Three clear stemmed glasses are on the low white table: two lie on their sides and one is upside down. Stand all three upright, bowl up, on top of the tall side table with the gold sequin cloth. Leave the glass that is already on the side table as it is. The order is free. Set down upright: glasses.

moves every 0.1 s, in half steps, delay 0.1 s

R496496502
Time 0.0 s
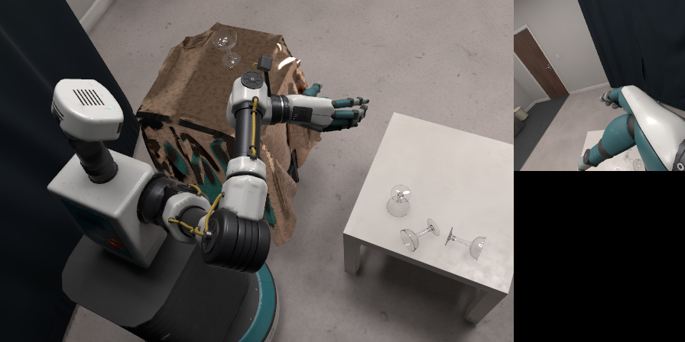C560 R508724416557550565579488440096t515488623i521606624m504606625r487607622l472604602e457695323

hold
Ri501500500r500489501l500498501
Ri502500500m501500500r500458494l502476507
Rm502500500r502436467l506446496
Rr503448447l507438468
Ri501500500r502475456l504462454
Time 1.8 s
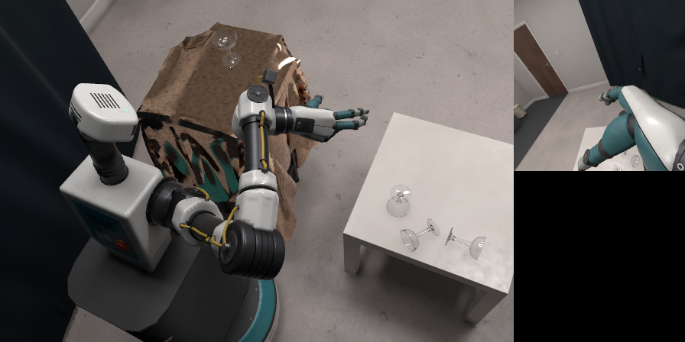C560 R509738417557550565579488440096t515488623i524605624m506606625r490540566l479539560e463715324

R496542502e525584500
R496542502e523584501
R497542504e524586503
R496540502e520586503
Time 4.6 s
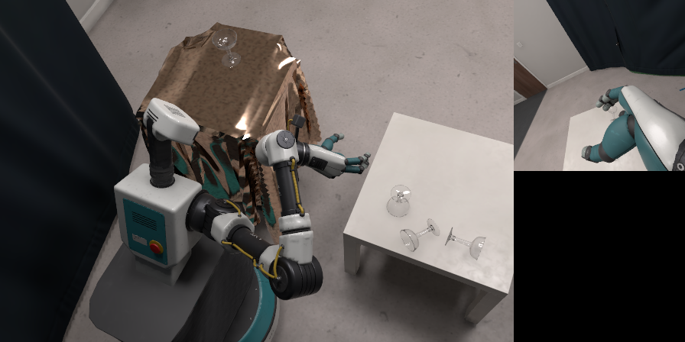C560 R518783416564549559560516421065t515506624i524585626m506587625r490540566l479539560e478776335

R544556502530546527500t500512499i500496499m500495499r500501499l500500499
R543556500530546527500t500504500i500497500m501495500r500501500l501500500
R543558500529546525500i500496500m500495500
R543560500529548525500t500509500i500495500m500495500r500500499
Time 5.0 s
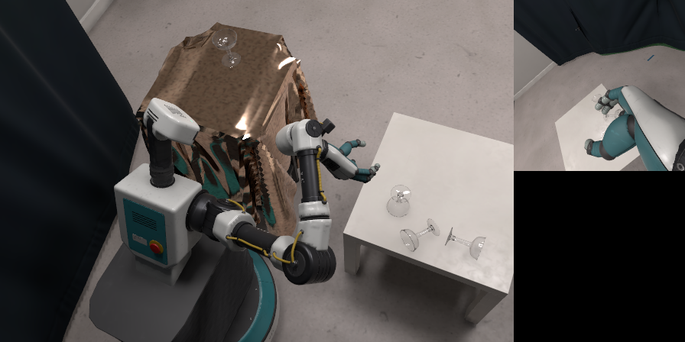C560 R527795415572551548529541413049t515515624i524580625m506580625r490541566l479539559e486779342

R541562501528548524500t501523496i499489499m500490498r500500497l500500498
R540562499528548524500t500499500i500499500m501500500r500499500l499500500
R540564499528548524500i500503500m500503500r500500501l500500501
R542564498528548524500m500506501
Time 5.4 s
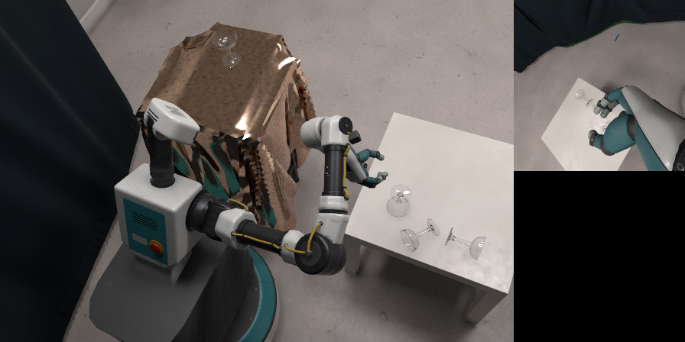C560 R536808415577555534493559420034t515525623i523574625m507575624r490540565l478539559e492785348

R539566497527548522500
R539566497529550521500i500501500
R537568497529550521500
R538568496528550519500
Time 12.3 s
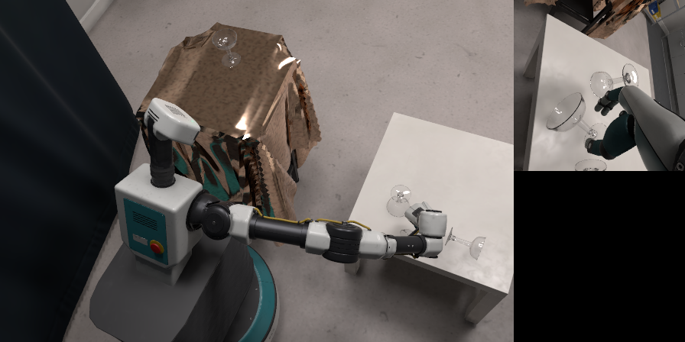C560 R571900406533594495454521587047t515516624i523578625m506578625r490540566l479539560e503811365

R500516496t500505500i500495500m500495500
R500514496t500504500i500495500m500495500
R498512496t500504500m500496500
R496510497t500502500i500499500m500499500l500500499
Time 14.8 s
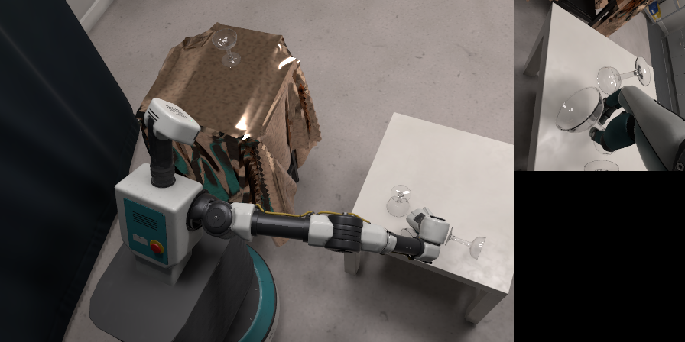C560 R572903405531595498453518586010t515533624i524557626m506559625r490540562l479540556e504812369

R493422499500498509500
R493436499497498506500r500501497l500501498
R493458499
Rr500501497l500501498
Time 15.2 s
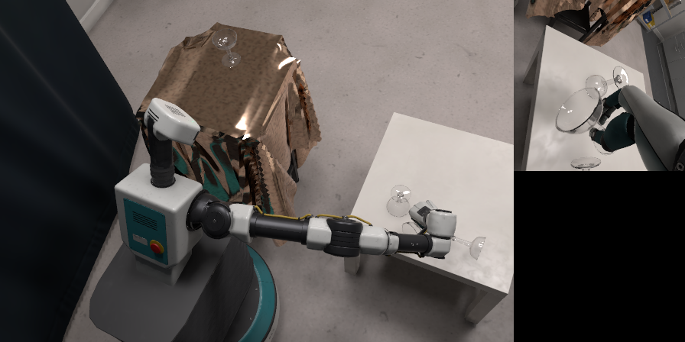C560 R572890405527596498450516585010t515533624i524557626m506558625r490541559l478541554e504809367

hold
Rr500501498l500501498
hold
hold
R493484513504490495500
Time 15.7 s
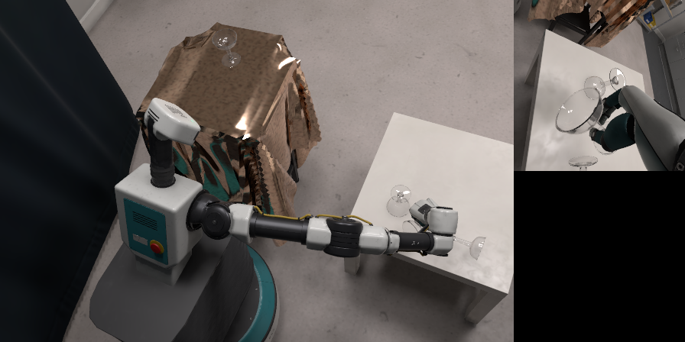C560 R572889405526596498450516585010t515533624i524557626m506558625r490542556l478542551e504809367

R490472528511480490500
R486456546516468483500
R483448554517462477500
R480442560518456475500
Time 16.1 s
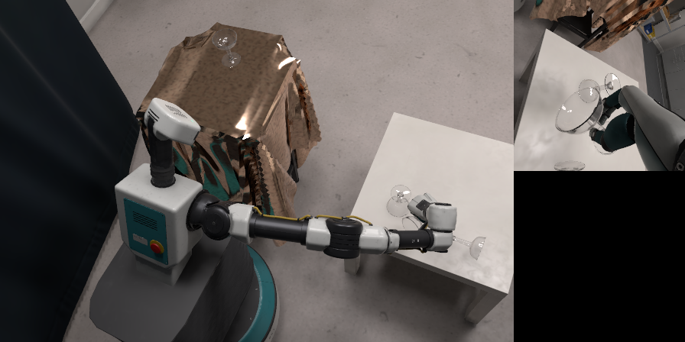C560 R571884412533594509439514578010t515533624i524557626m506558625r490542556l478542551e503807364

R476442562520454474500
R472440562520454474500
R467442562519454472500
R464442560520454469500
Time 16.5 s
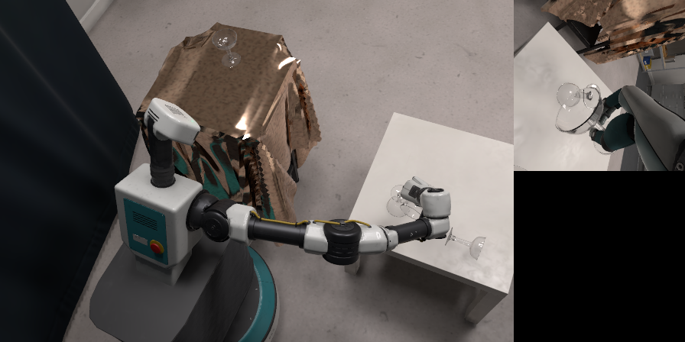C560 R568874425544584532421519559010t515533624i524556626m506558625r490542556l478542551e502806361

R458444558520454469500
R457444556521454471500
R455446555520456469500
R452446555522456468500
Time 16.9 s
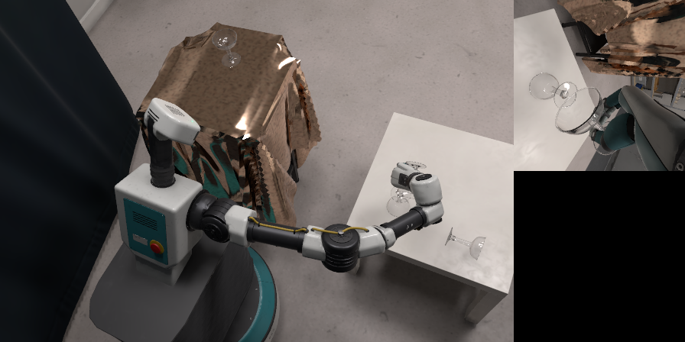C560 R562863438546569556412530536010t515533624i524556626m506558625r490542556l478542551e501807358

R449446554521458466500t503517494r499501500
R447446550521458466500
R446446548521460466500
R444446548522458464500
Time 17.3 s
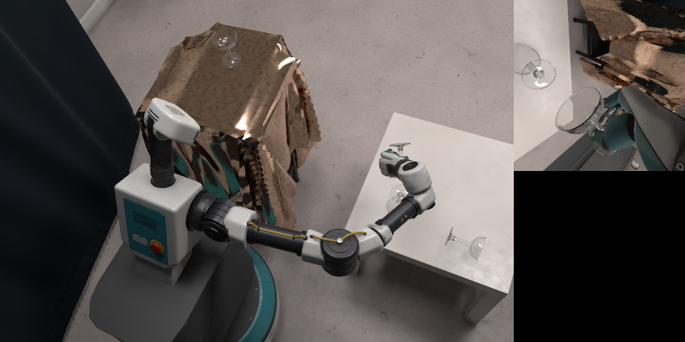C560 R553853450541550576413547516009t515533624i524557626m506558625r490543556l478542551e500812356

R441444547523460463500
R438444546523460463500
R440446545523462463500e499538507
R438446541522462461500e500528509
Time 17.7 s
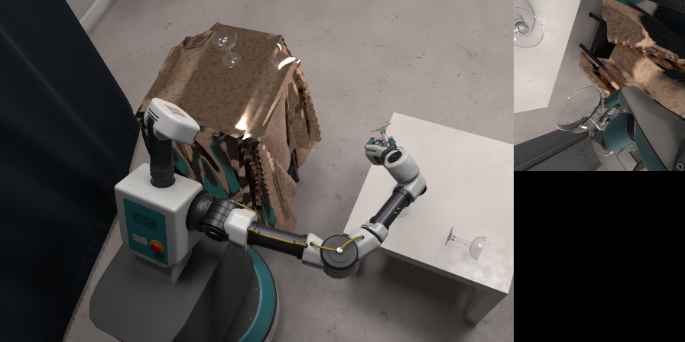C560 R542842461528529591425566502009t516533624i524557626m506558625r490543556l478542551e500818356

R437446540522464461500e499514503
R435444536525464462500e501502502
R434446534524466460500e500520509
R432444534527466461500e500542518
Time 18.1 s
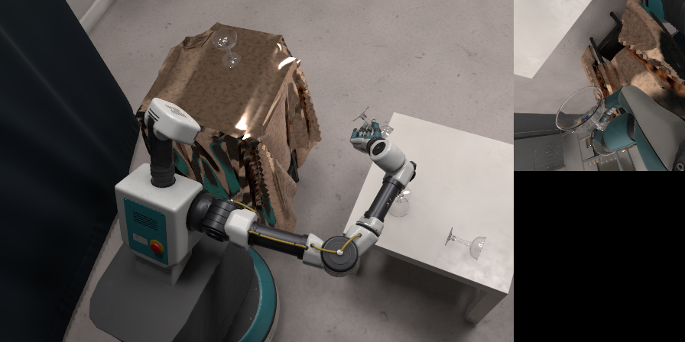C560 R530832470510510599445583497009t516533624i524557626m506558625r490543556l478542551e500820357

R434448533525468462500
R441452526521472466500
R451462519516478471500
R472476510511488483500
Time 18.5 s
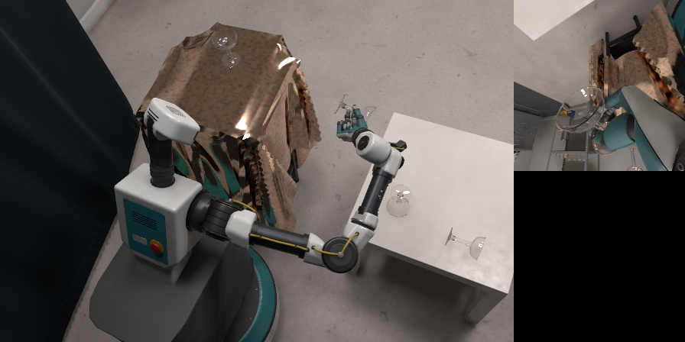C560 R518822476490495599467594502009t516533624i524557626m506558625r490543556l478542551e501828362

R486488503
hold
hold
hold
R496496497
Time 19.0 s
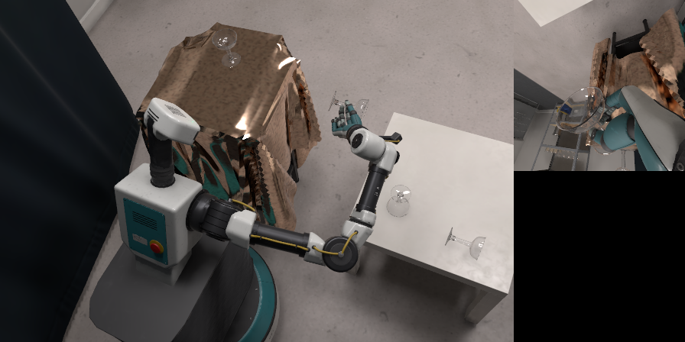C560 R515820477486492599472596504009t516533624i524557626m506558625r490543556l478542551e501828362

R495494496
hold
hold
R496496497
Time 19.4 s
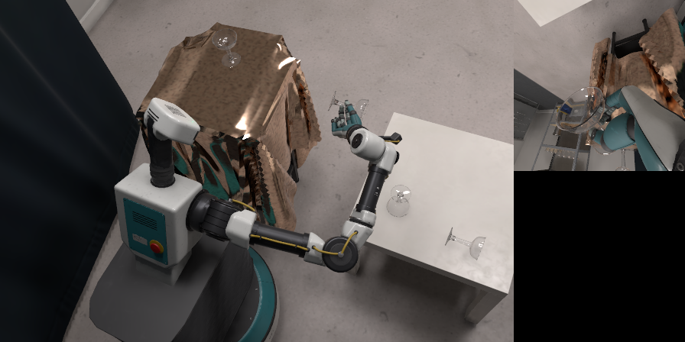C560 R515820477486492599472596504009t516533624i524557626m506558625r490543556l478542551e501827361

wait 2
R486488503504492491500
R472480510510486481500
R456468519517478473500
R445462524523474466500
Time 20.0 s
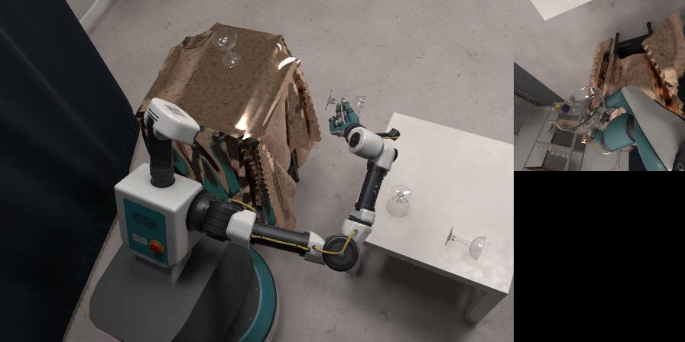C560 R511817479477488597481598508009t516533624i524557626m506558625r490543556l478542551e501831365

R437454526524470460500
R432452525525470457500
R430448521526470455500t501516495i498490496m499493497
R427448520526470455500
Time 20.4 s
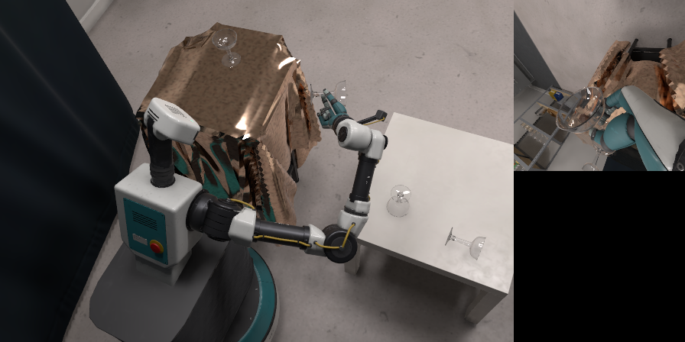C560 R498808484455482587506597522009t516533624i524557626m506558625r490543556l478542551e500839376

R426446518528470454500
R423446518529472456500
R424448515529474456500
R422448514528474454500
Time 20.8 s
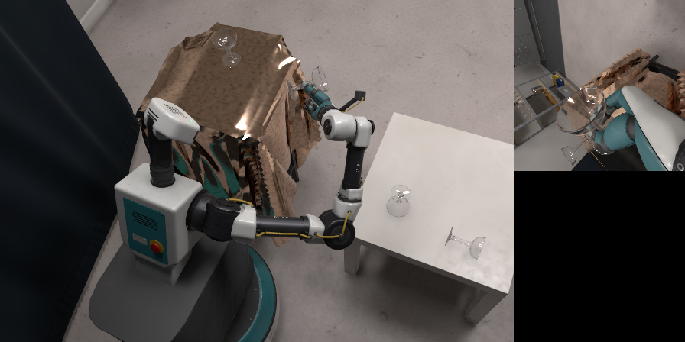C560 R483799487434485574528586543009t515533624i524556625m506558625r490543556l478542551e499843389

R422454514526474455500
R422458514526474455500
R419466513526472455500
R414470513527474452500
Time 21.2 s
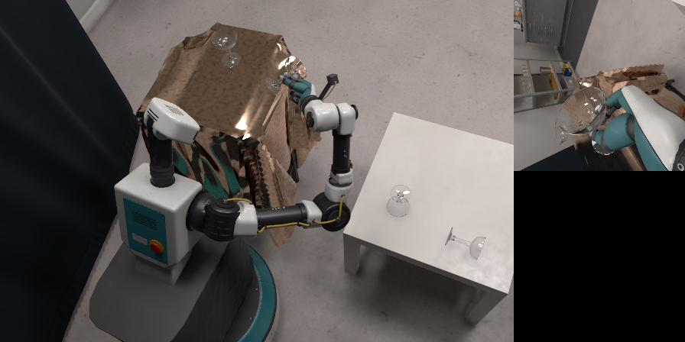C560 R467792489419497558542566562009t515533624i524556625m506558625r490543556l478542551e496844405

R412478512525474453500
R412482512527474452500
R411484511525474453500
R413486510525474453500
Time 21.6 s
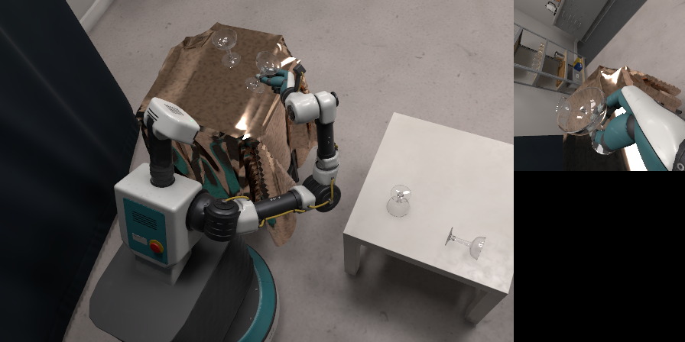C560 R451789492412515544547539579009t515533624i523556625m506558625r490543556l478542551e489845421

R410488509525476453500
R411494506527476452500
R412504505526476455500
R421516505522478461500
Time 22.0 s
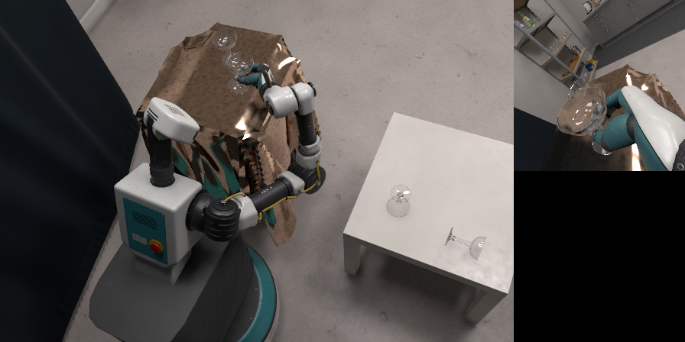C560 R434790493413536534540510591009t515533624i523556625m506558625r490543556l478542551e477846437

R448538505514486475500
R478552500
R496552497
R499536498
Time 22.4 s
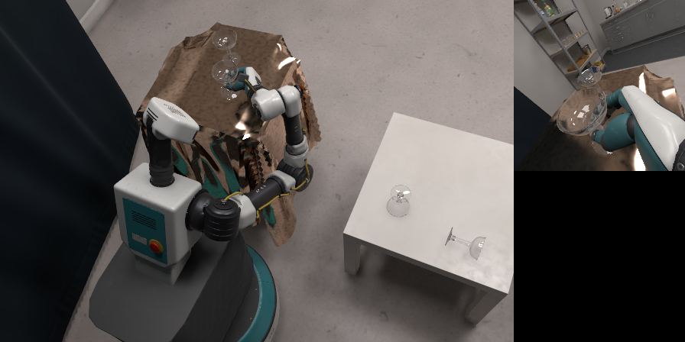C560 R428799494416544532535501594009t515533624i523556625m506558625r490543556l478542551e471854437

R497518499
hold
R497498499
hold
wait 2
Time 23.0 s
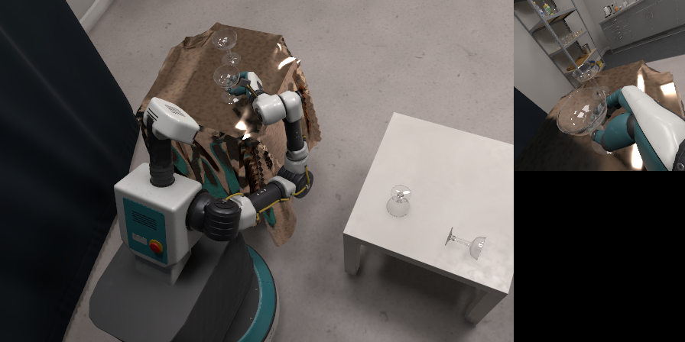C560 R428802494416544531535501594009t515533624i523556625m506558625r490543556l478542551e470856435

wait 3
R496496502499500498500
R496498502497500495500t503517495i499492497
R494500501495500494500
R493502499494500492500
R494502501
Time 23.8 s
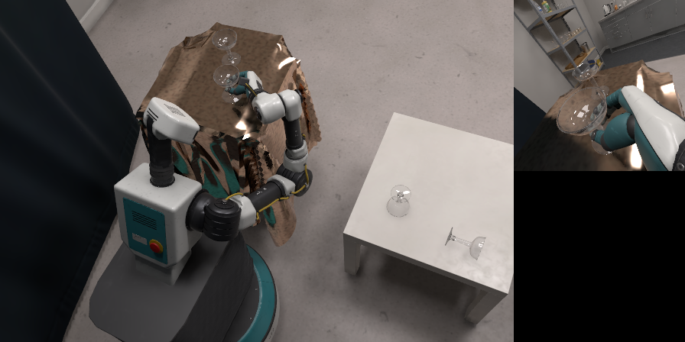C560 R427802494417547530535502593009t515533624i524556625m506558625r490543556l478542551e469855438

R496500502498500496500
R497502499
R497502499
R497502499
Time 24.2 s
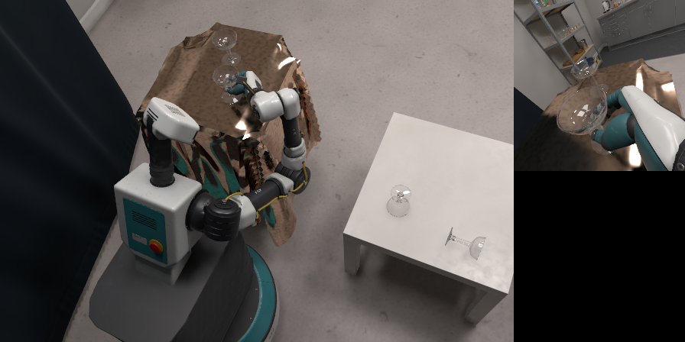C560 R427803494418549530536503593009t515533624i524556625m506558625r490543556l478542551e468855438

R497496499
hold
hold
hold
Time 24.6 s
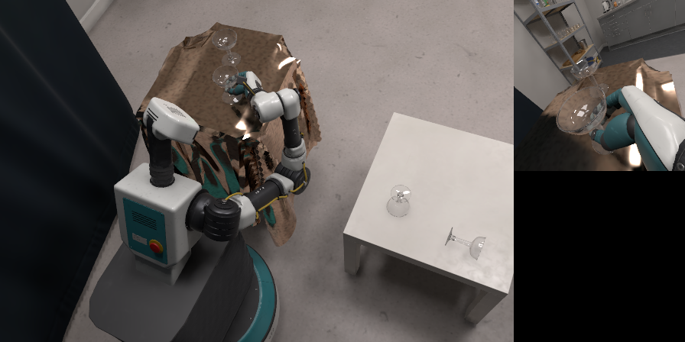C560 R427803494418549530536503593009t515533624i525556625m506558625r490543556l478542551e468855438

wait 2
Rt502515495m500494498
Rt501507498i499496499m500497499
Rt500499500i500501500m500501500
Rt500497500i500503500m500502500
Rt500496500i500504500m500504500
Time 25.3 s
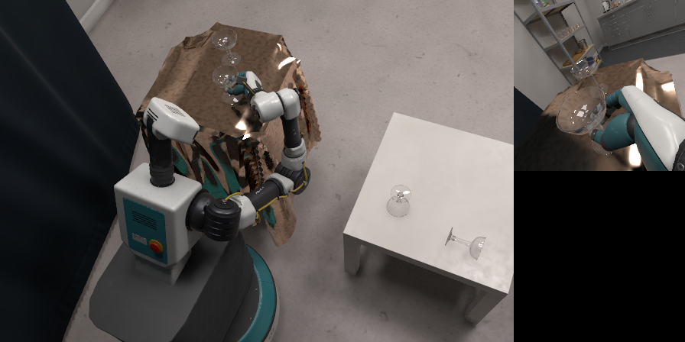C560 R427803494418549530536503593012t515532624i525557626m506560625r490543556l478542551e468855438

Rt500491500i501513500m500511500r500498502l500499501
Rt500493500i499511500m500509500r500499504l501498505
Rt500496500l500499503
Rm500501500r500499507l501498505
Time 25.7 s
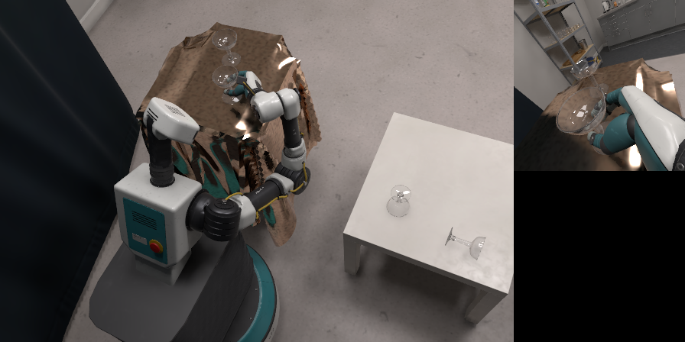C560 R427803494418549530536503593030t515524624i525569626m506569625r490541559l478540554e468855438

Rr500499505l501499504
Rt500499500i500501500m500501500r500499505
R511494494t500491500i500509500m500509500
R527490488l500500501
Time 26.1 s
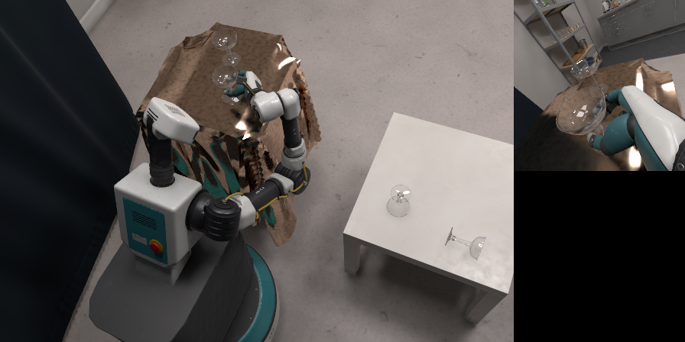C560 R427803494418549530535503593032t515524624i524570626m506570625r490540565l479539558e469855438

R551484480l500500501
R564478475
R566478475
R558480476
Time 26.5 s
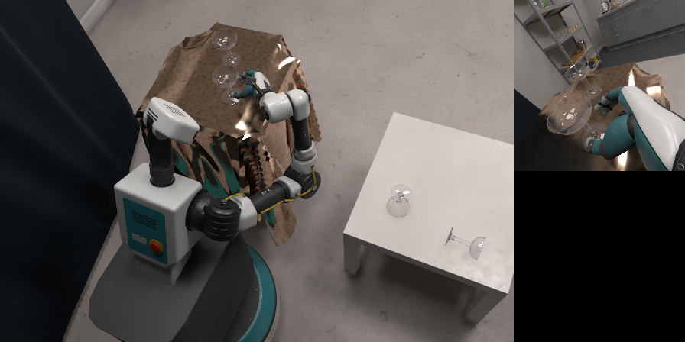C560 R437800491418549530536503593048t515515624i524579626m506578625r490540566l479539559e481850428

R537486485
hold
hold
hold
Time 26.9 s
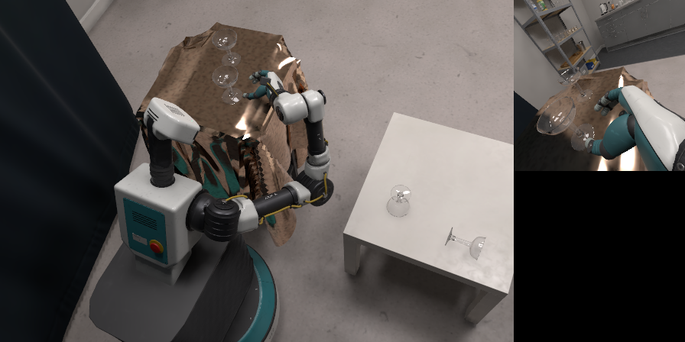C560 R444799488418549530535503593049t515515624i524579626m506578625r490540566l479539559e486848424

hold
R505494488495492507500
R512492480490482516500
R522488468484472526500
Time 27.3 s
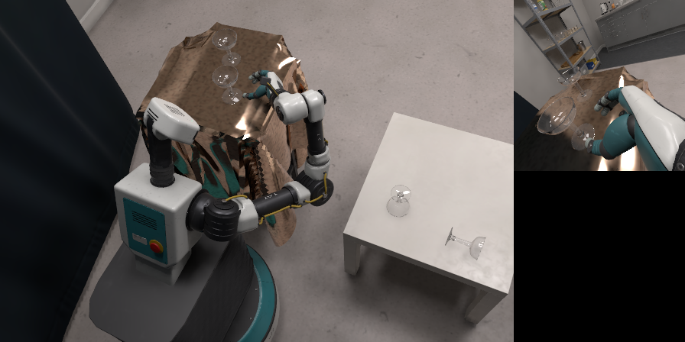C560 R445798487416547526532506594049t515515624i524579626m506579625r490540566l479539559e487848423

R523486463483466532500
R526486455480462535500
R527488452480460540500
R527492452481460542500
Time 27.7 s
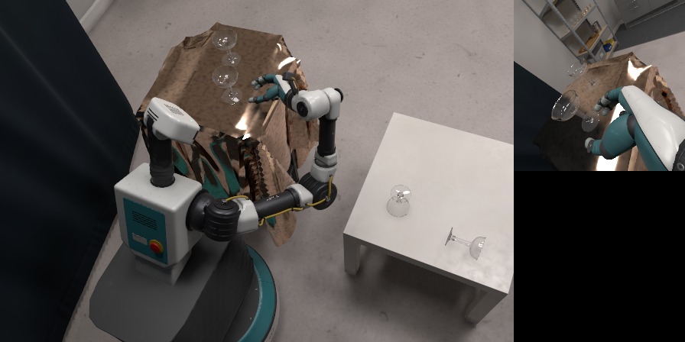C560 R449796478404529501508521597049t515515624i524579626m506579625r490540566l479539559e488848419

R527496452483458541500
R526502450483458541500
R526504450483458541500
R527508452483458541500
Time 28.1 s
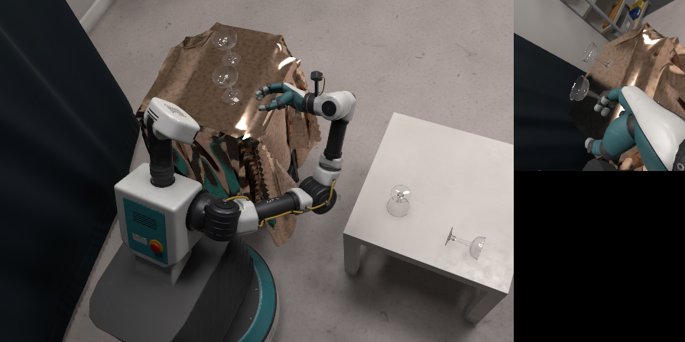C560 R455794468404500473475530592049t515515624i524579626m506579625r490540566l479539559e486853417

R528508454484456542500
R528510454486456541500
R529512453485456540500
R532514454486456539500
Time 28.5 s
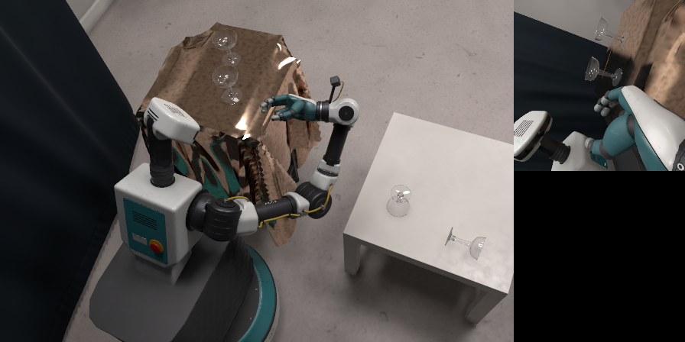C560 R462795458419471449442527577049t515515624i524579626m506579625r490540566l479539559e481860417

R535516455486456539500
R539518457487454541500
R541518458486452539500
R542520460488452538500
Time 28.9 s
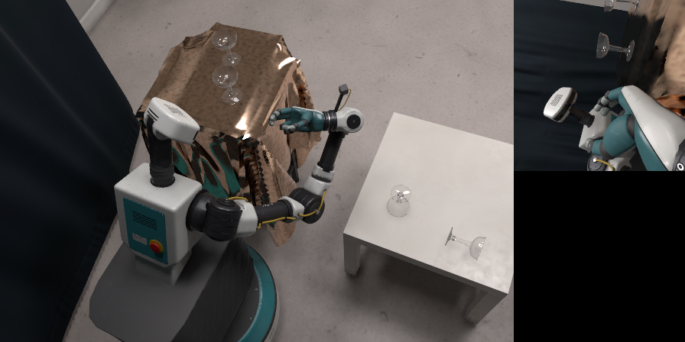C560 R470798449447448433417514555049t515515624i524579626m506579625r490540566l479539559e475868416

R544522459490452537500
R548526461492450536500
R551530464494450535500
R557536466496448531500
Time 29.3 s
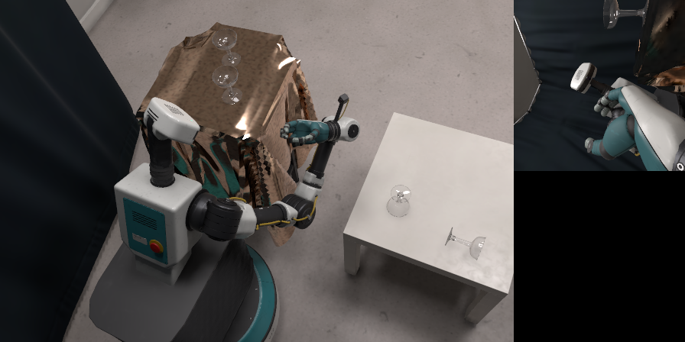C560 R481803441485434426403494525049t515515624i524579626m506579625r490540566l479539559e467875415

R559542467498446530500
R565548468501444529500
R566554470503444528500
R568562471507444526500
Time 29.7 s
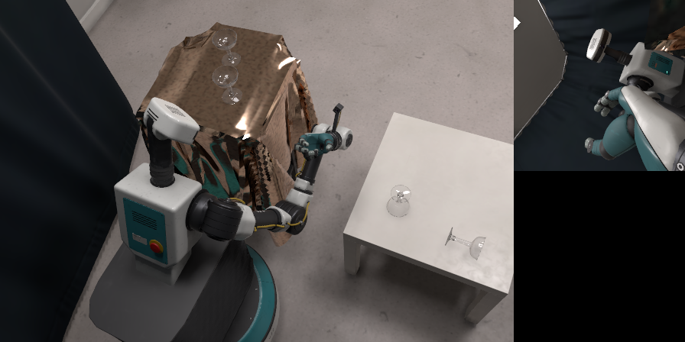C560 R496812434525434429404474491049t515515624i524579626m506579625r490540566l479539559e461880411

R570568474509444525500
R571576476512444523500
R571582481517444523500
R567592485520444521500
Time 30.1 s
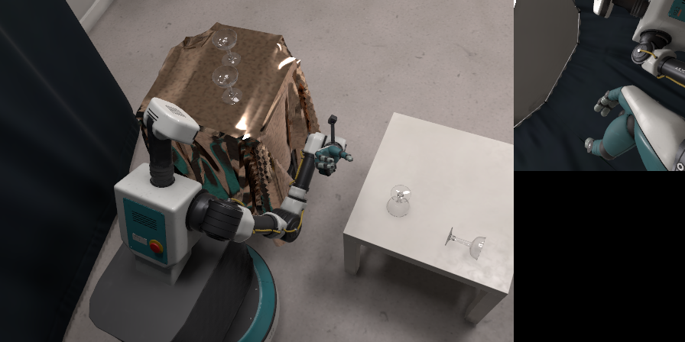C560 R511827430559444441419461456049t515515624i524579626m506579625r490540566l479539559e457884406

R562598490523446522500
R554606494527450522500
R548612497532452522500
R540618504536454522500
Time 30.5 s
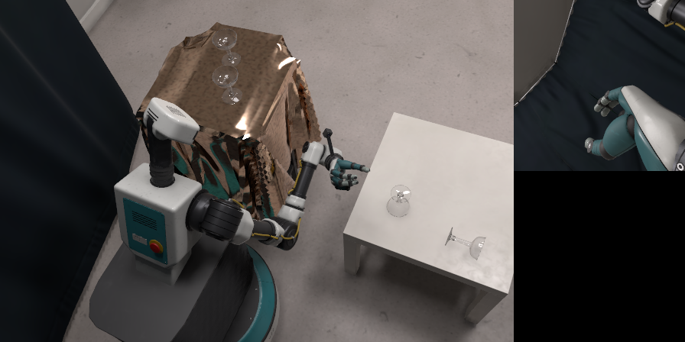C560 R524848429583463459445461426049t515515624i524579626m506579625r490540566l479539559e454887401

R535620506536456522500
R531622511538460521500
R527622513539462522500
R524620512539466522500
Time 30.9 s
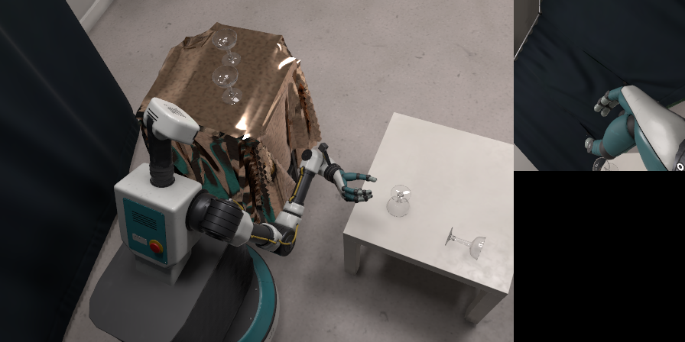C560 R532873431596482478474477406049t515515624i524579626m506579625r490540566l479539559e452888397

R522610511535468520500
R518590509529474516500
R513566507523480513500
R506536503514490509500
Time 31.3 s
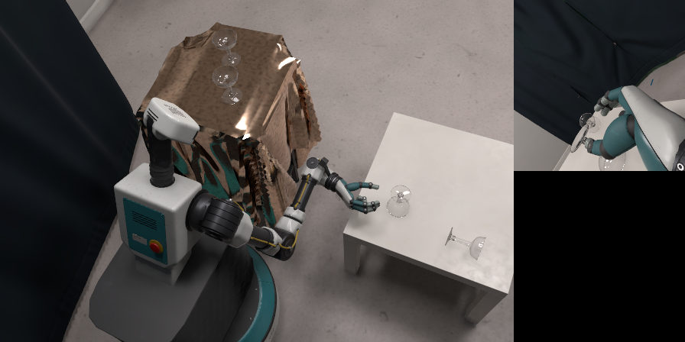C560 R537894434600496495494496400049t515515624i524579626m506579625r490540566l479539559e452889393

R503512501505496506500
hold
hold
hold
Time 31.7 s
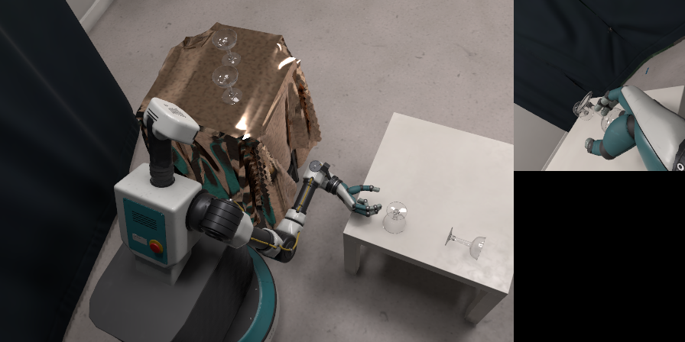C560 R537898434600500498498500400049t515515624i524579626m506579625r490540566l479539559e453888392

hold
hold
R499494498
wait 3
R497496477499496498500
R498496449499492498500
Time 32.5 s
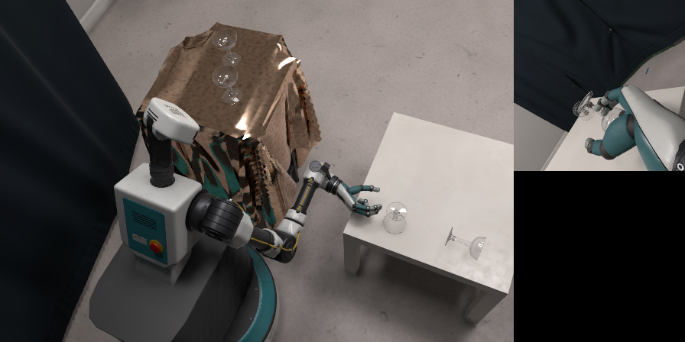C560 R537897433600500498498500400049t515515624i524579626m506579625r490540566l479539559e453889391

R507498427499486498500
R519500424500482500500t500506500i500494500m500495500
R533502442
R540504465500494500500i500494500m500495500
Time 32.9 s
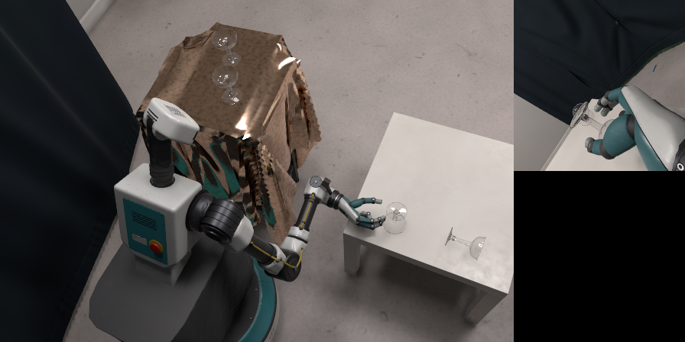C560 R541898420600500508508500400041t515519624i524575626m506575625r490540566l479539559e458886372

R543502487t500504500i500495500m500495500
R536502495i500498500m500499500
R531500499t500508499i500495499m500496499r500500498l500500499
R527500499t500502500i500498500m500498500r501500500l501500500
